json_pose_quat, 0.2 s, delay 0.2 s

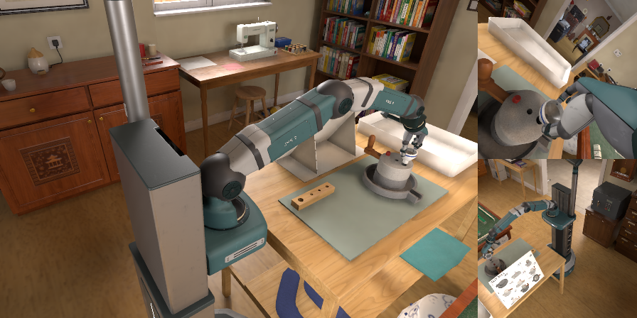R 830 -47 970, 0 0 -100, 100 -8 0, 31, tips 15 16 124, 15 79 125, 6 45 63. Base. Camera -245 -521 1593, 47 69 -56, 83 -55 1
{"arm": {"position": [0.830, -0.047, 0.970], "rotation": [0.001, -0.735, -0.678, 0.000], "gripper": 0.031, "thumb": [0.015, 0.016, 0.124], "index": [0.015, 0.079, 0.125], "middle": [0.006, 0.045, 0.063]}, "base": [0.000, 0.000, 0.000]}

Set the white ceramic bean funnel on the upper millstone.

{"arm": {"position": [0.829, -0.046, 0.960], "rotation": [-0.003, -0.734, -0.679, -0.002], "gripper": 0.016, "thumb": [0.016, 0.032, 0.122], "index": [0.016, 0.064, 0.123]}}
